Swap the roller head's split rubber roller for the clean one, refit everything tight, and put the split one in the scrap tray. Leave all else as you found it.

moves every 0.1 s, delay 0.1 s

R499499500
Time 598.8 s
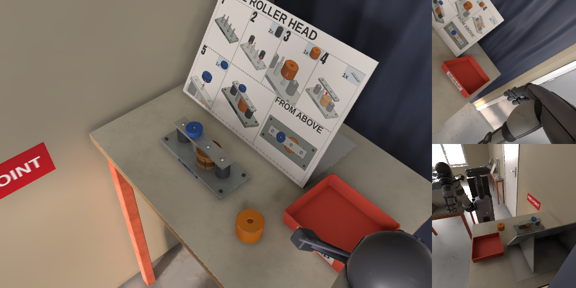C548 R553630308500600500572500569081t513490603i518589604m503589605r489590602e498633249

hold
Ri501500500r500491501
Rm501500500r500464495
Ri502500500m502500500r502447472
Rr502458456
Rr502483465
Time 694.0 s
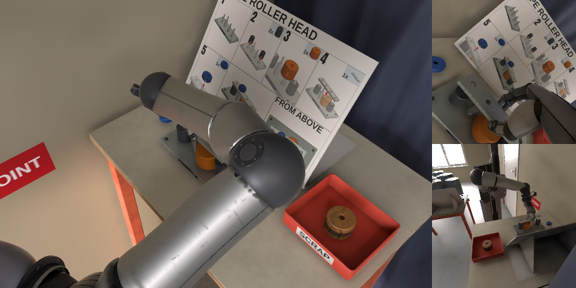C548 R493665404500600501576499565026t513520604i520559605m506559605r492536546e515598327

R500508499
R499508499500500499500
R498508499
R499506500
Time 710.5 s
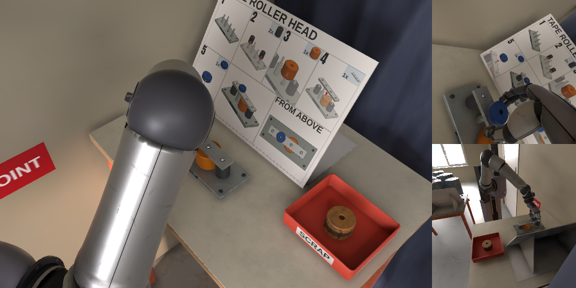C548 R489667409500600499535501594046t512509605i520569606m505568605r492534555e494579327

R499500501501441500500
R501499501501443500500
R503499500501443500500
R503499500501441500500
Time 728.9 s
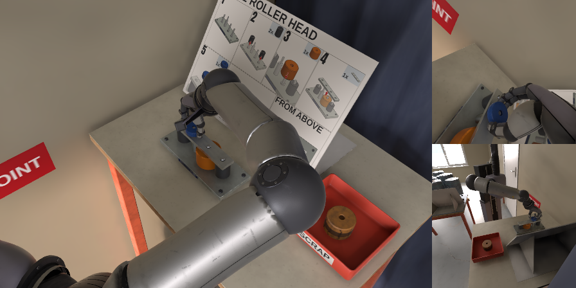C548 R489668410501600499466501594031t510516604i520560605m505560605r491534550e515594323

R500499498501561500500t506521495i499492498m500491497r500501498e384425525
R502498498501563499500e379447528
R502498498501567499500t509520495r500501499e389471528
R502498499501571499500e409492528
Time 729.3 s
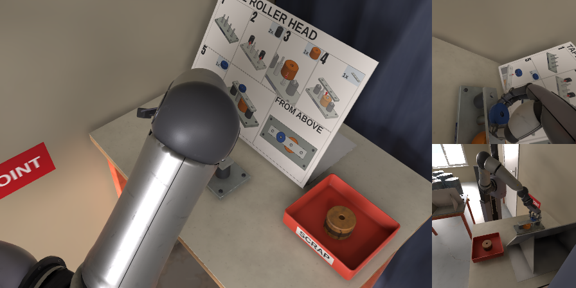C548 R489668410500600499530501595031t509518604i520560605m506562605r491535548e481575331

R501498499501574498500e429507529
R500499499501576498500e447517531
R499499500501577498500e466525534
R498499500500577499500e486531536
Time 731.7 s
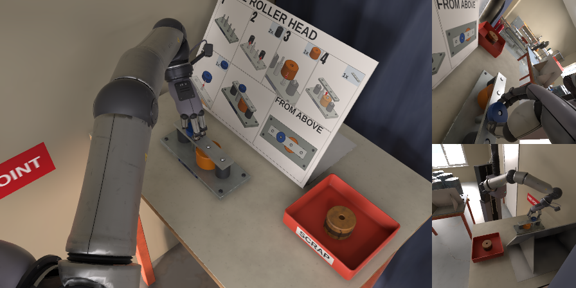C548 R489668410500600500536500407031t513517604i520560605m506561605r491536547e468605360

R499498499500493500500t501514497i499494499m499493498
R499498499500484500500t500504500i500498500m500498500
R499498499500466500500t500499500i500501500m500501500
R500498499500449499500t500498500i500502500m501502500e483462481
R500498499500436499500t500497500i500503500m500504500e489454473
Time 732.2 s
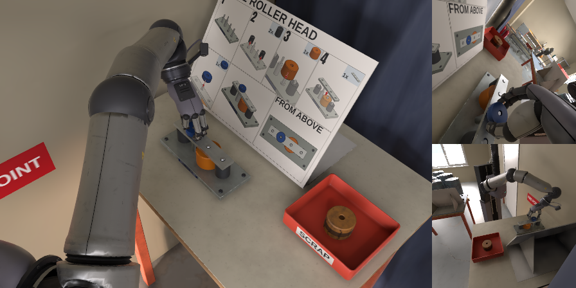C548 R489668410500600500554500416034t514515605i520562605m506562605r491536547e465599358

R500498499500429499500t500496500i500504500m500505500e495451467
R499498499500427500500t499495500i500505500m500505500r500499504e501454463
R498498499500426500500t499497500e505457462
R497499499500426500500t499499500m500502500r500499504e512462462
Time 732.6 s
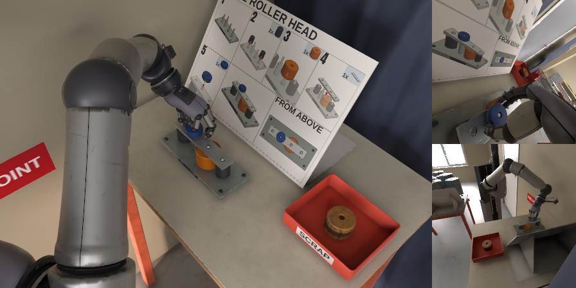C548 R490667410501600500597499475044t513510605i520567605m506567605r491536549e464585347

R497500499500426500500r500499504e519468463
R497500499500426500500i500501500r500499504e528474464
R497500499500427500500r500499504e538482466
R497499499500427500500
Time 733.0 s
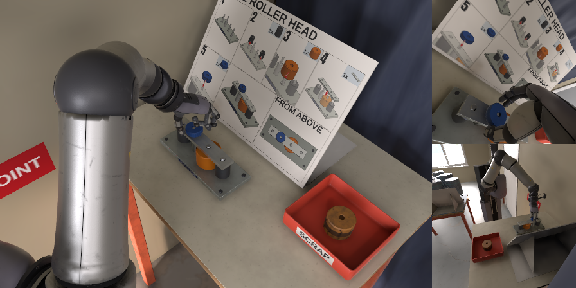C548 R490667410501600500585499552046t513510605i520568605m506569605r491534554e472576336

R496499499500427500500
R497499499500431500500
R498499500500435500500
R500499500500439500500
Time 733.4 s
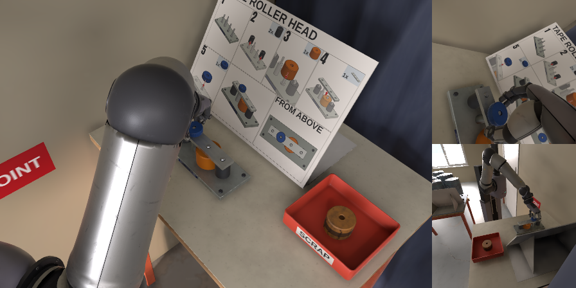C548 R489667410501600499524500597046t513510605i520568605m506569605r491534556e496579327

R502499501501441500500
R503499500501441501500
R503499499501438501500
R503499499500434501500
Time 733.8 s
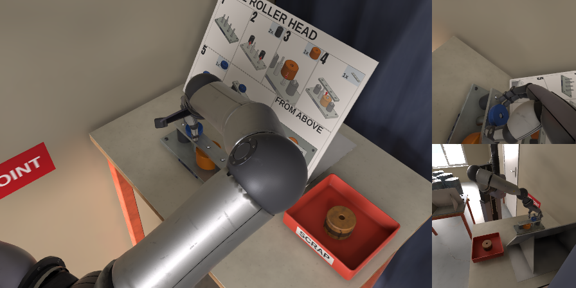C548 R489667410501600500461501592046t513510605i520568605m506569605r491534556e520602322

R502498499500430501500
R500498500501428501500
R498498500501426502500
R498499500501426502500
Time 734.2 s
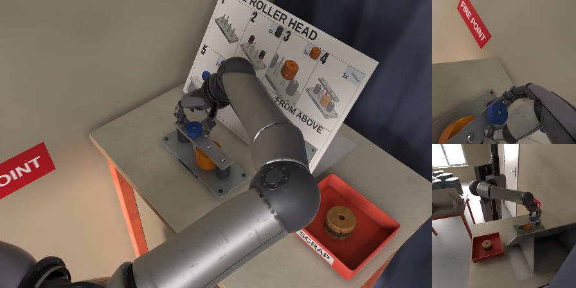C548 R490667410501600499410501543046t513510605i520568605m506569605r491534556e519614332

R498500500500425501500
R498500499500427501500
R498500499500433500500
R498499498499444500500
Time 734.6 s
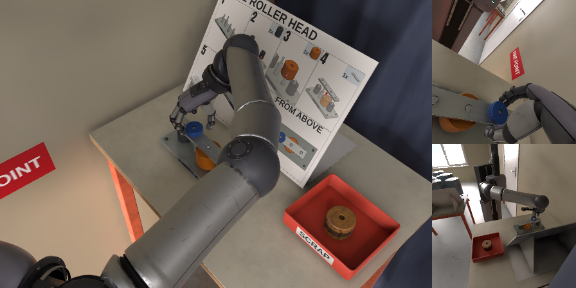C548 R490667411500600501406500465046t513510605i520568605m506569605r491534556e505619350

R498499498499461499500
hold
hold
R499499499500497499500
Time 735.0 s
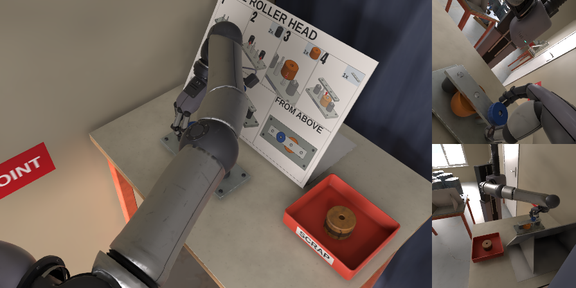C548 R489668410499600500428499430046t513510605i520568605m506569605r491534556e497621356

hold
hold
R499499500500502500500t500504500i499496500m500497500
R499498500500505500500t500505500i499495500m500495500
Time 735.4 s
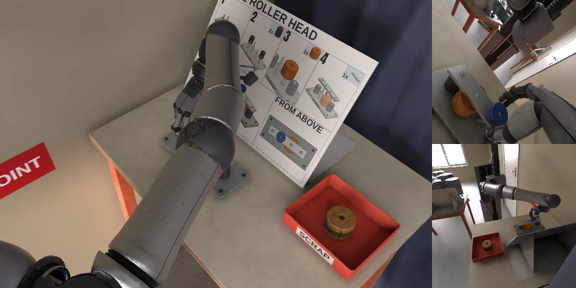C548 R489668410499600500429499429045t513510605i520567605m506568605r491534556e496621356

R499499499500510500500t500505500i500495500m500495500
R499499499500515499500t500504500i500495500m500495500e516499490
R499499499501526500500t500504500i500495500m500495500
R499498499501537500500t500504500i500495500m500495500
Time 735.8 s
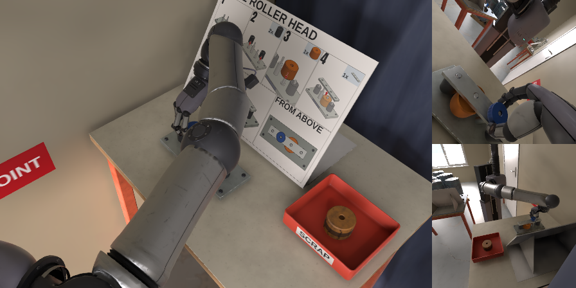C548 R489668411500600500420500440034t513515605i520562605m506562605r491534556e500621354

R500498499501552500500i500498499m499498499
R499499499500563500500t501511498i499495499m499495498r500500498
R500499499500572500500t502519495i499492498m499491497
R499498499501575501500t503519495i498490498m500490497r500500497e542485440
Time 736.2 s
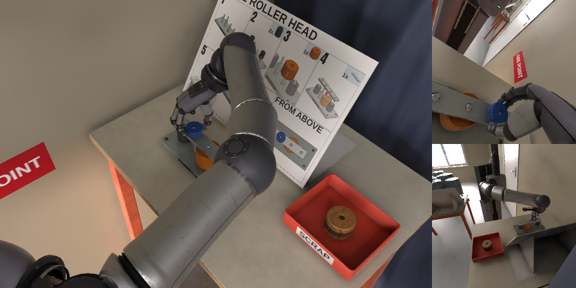C548 R489668410501600500400501496031t512518604i520561605m505562605r491534554e514617341

R499498499501577501500t503519495i498488498m500488497
R498498499502576502500r500500498
R498498499502572502500t502518495r500500498
R498499499502567502500r500500498
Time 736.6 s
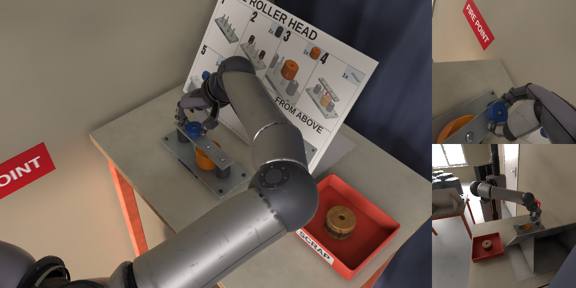C548 R490668410502600500429502570031t513518604i520561606m505561605r491534551e522609325

R498499500502563501500
R498499499501561501500t501519495r500501498
R499499499501560500500
R500499498501561500500t504521495m500490497r500501498
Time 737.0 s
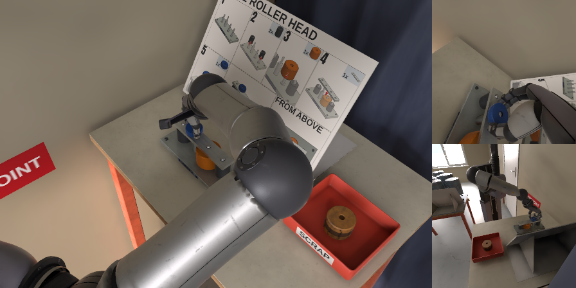C548 R489668410500600500496500600030t509517604i520559605m505561605r491535549e510588323

R502499498501563499500
R502499498501566499500
R502498498501570499500t507520495m500489496r500501499
R502499498501574499500
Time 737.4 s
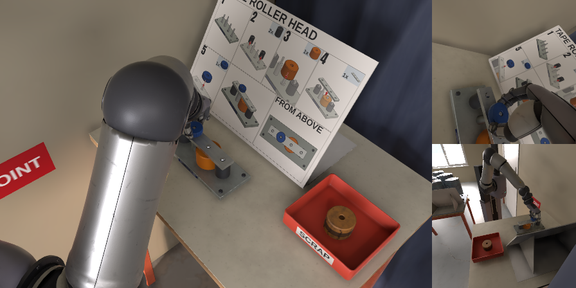C548 R489668410499600500553501585031t511518604i520561606m505561606r491536548e475574332

R501498498501576499500e446516531
R499498499500577499500e463524534
R498498499500577499500e481531536
R498498499500576499500e499537538
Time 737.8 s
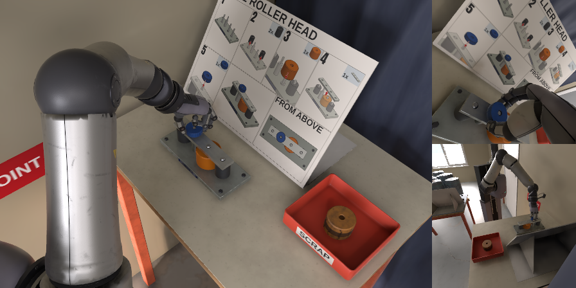C548 R489668410500600500600500508030t514517605i520560606m505560605r491536547e461580342

R499499499500576499500t500520495m500491497e507542539
R499499499500576500500e512547538
R500499499499576500500e515551536
R500499498499569500500e517550530
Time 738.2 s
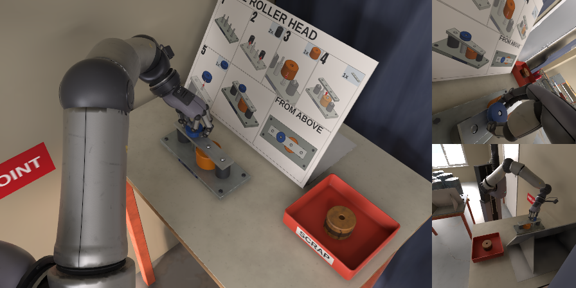C548 R489668410500600501580500440030t513517605i520560606m505560605r491536547e464593354

R500499498499558500500e515543523
R500499498499541500500
hold
R500499498500510500500
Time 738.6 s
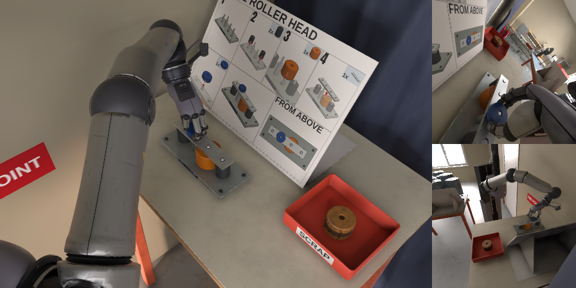C548 R489668410500600499537499407030t513517605i520560606m505560605r491536547e468605360

hold
hold
hold
R499499499500493500500t501516497i499492498m500493498
R499499499500484500500t500505499i500497499m500498499
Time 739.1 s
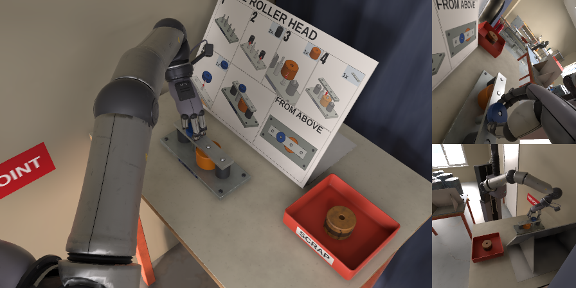C548 R489668410500600500536500407031t513517605i520560606m505560605r491536547e468605360

R499499499500466500500t500499500i500501500m500501500
R500499499500450499500t500498500i500502500m500502500e483464481
R500498499500437499500t499497500i500503500m500503500e489455474
R499498499500431499500t499497500i500504500m500504500e495453468
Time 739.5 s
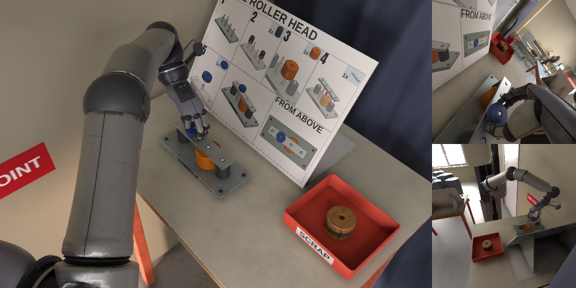C548 R489668410500600500566500425035t513514605i520562606m505562605r491536547e464596356

R498498499500429500500t499495500i500507500m500506500r500499504e500454465
R498499499500429500500r500498505e504458464
R497499499500429500500t500499500i500503500r500498506e510463463
R497499499500429500500r500499504e517468464
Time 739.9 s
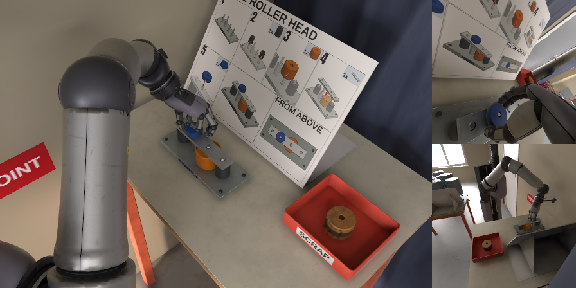C548 R490668410501600500600499491046t512509605i520568606m505568605r491534551e465582345

R497499499500429500500r500500503e525473465
R497499499500429500500e534480467
R498500499500429500500r500500501e545487469
R497500499500430500500e558497471
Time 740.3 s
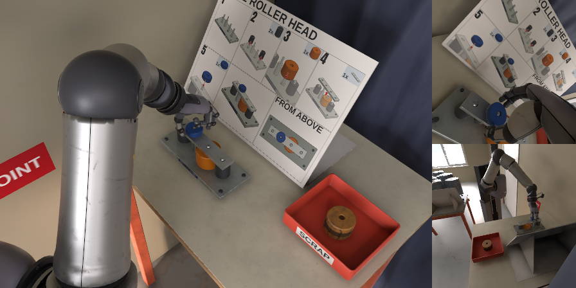C548 R490667410501600500578499563046t512510605i520569606m505568605r491534555e474575334

R497500499500433500500e574510472
R497500500500437500500
R498500500500440500500
R501499501501442500500
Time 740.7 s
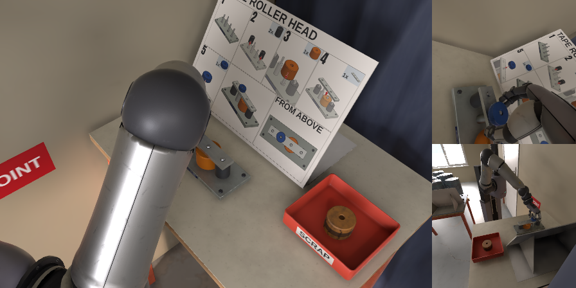C548 R488668410501600499517501599046t512510605i520569606m505568605r491534555e499581326

R503498500501442500500
R504498499501441500500
R503498499501439500500
R502498499501442501500
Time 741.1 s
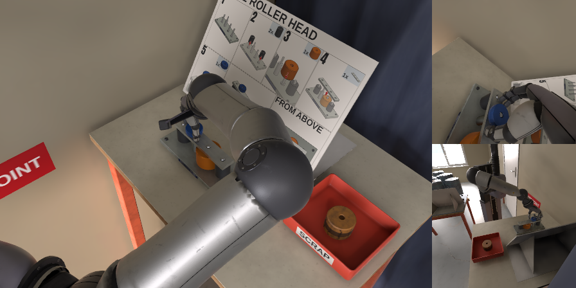C548 R489668410501600500456501590046t512510605i520569606m505568605r491534555e521604322

R500499499501447501500
R499499499501462501500
hold
hold
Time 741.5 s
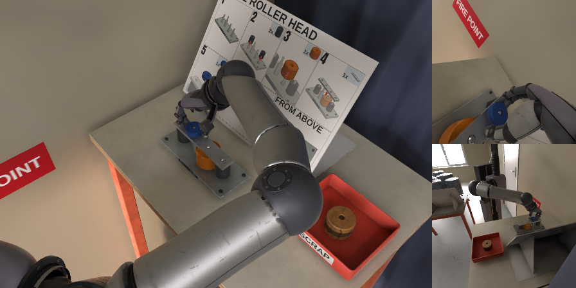C548 R490668410500600501417500555046t512510605i520569606m505568605r491534555e522612327

R499499499500497500500
hold
hold
R499499500500501500500t500503500i500497500m500497500
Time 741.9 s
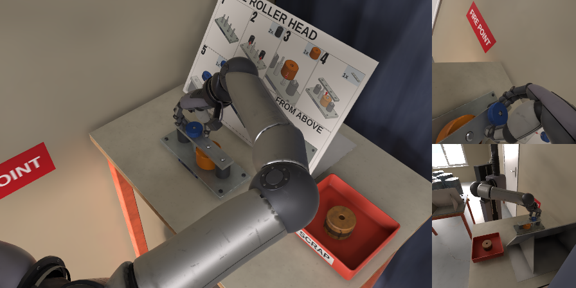C548 R489668410500600501414500551046t512510605i520569606m505568605r491534555e522613328

R499499499500503500500t500505500i500495500m500495500
R499499499500506500500i500495500
R499499499500510500500t500505500i500494500m500495500
R499499500500517500500t500505500i500494500m500495500
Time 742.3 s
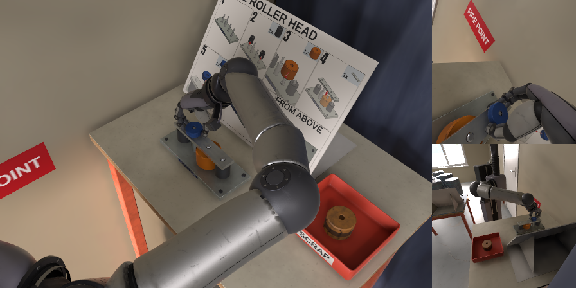C548 R489668410500600501417499555036t513515605i520563606m505564605r491534555e522612327

R499500500500525500500i500494500m501500500e503490487
R500500500500536500500t501507499i499496499m500497499e500481484
R500500500500546500500t503523494i498489497m500489497r500500498e493468484
R499499500500553500500t505535486i497482494m499482493e480451489
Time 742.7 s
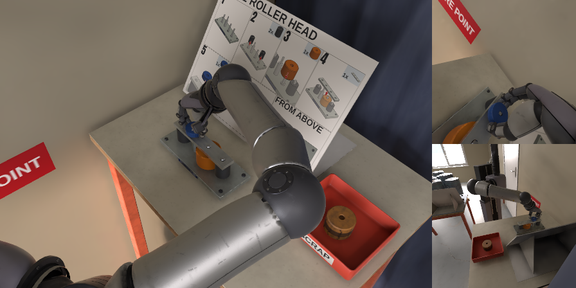C548 R489668410501600500446500584030t512518605i520561605m505562605r491534554e522607323

R497499500500557500500t504530489i498483495m500485495r500500497e457431500
R498499500501558500500t504532487i498482494m500484494
R499498500501559500500t505536485i497481494m500483494r500500498
R500498499501560500500t507539482i497480494m499481493r500500498
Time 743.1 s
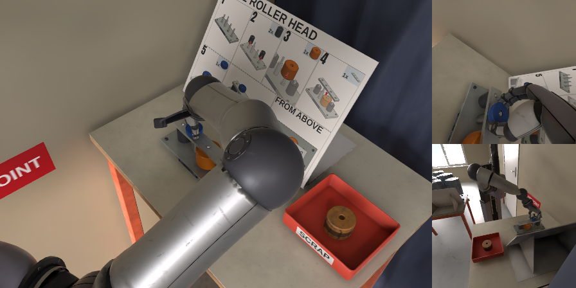C548 R489668410501600500496500600029t510518604i521559605m505561605r492534552e505585325

R501497499501561500500m499481492r500500498
R501498500501562500500i497479493r500500498e404479525
R500498500501561499500e426496523
R500498500501555499500r500501498
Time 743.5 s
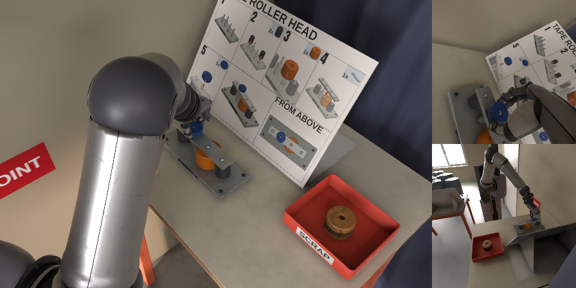C548 R489668410500600500557500582029t511519604i522560605m505561605r492534549e474574333

R499498499501547499500
R500498499500541500500
R500498498500538500500
R501498498500537500500t512538482r500501499
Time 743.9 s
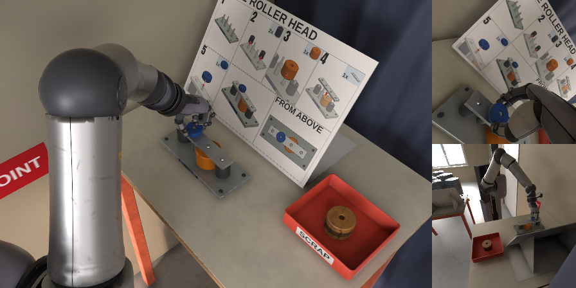C548 R489668410500600500589500546028t506519604i522558605m505562605r491535548e464577338

R500498497500536500500e490513517
R500498497500531500500t515538482m499480492r500501499
R500498497499524500500t517538482
R500498496499518500500
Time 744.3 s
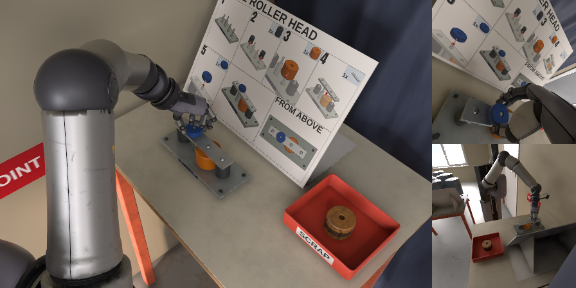C548 R489668411501600501599499515028t504519604i522558605m506562605r491536547e461580343

R500498496499515500500t519539481
R500498496499514500500
R499499498500497500500
Rt520539480i494480492
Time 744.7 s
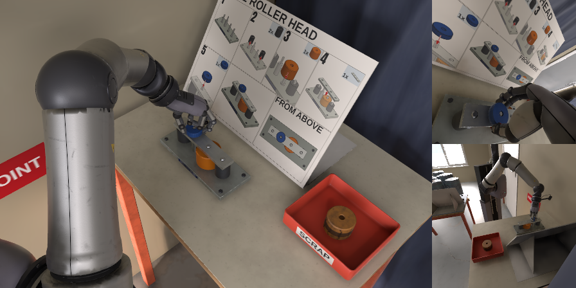C548 R489668410501600500600499506028t505520604i523558605m505562605r491536547e460582345

hold
Rt520539480i494479492
hold
Rt514525492i496487496m500487496
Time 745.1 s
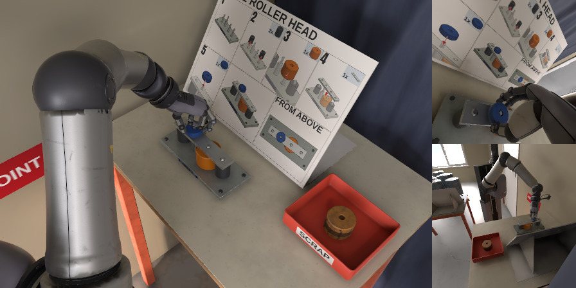C548 R489668410501600500599499511028t507519604i523559605m504562605r491536547e460581344

R500498500t502505500i499498500m500498500
Rt500499500i500501500m500501500
Rt500498500i500503500m500502500
R499499499t501498500i500504500m500503500
Rt502493500i500506500m500506500r500499501
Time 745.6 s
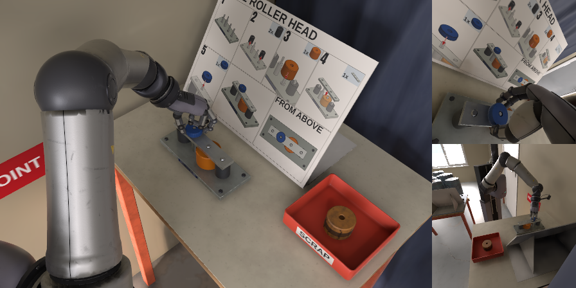C548 R489667410501600500599499511034t505516604i523561605m504564605r491536547e460581344

Rt505485500i499513500m500514500r500499504
Rt505481500i498519500m501520500r500498505
Ri497515500m501515500r500498505
Rt502493500m501506500r500499504
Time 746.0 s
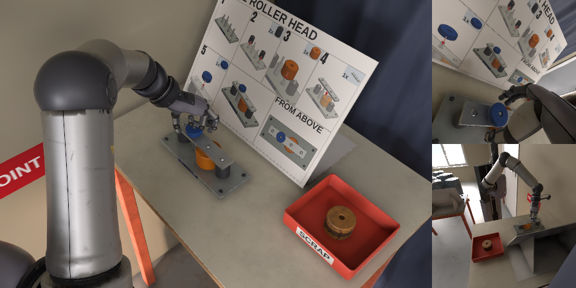C548 R489667410501600500599499510068t510500604i522578606m505582606r492534551e460581344

Rm500499500r500500503
hold
Rt501500500r500500501
R499498499r500500501
R499494499
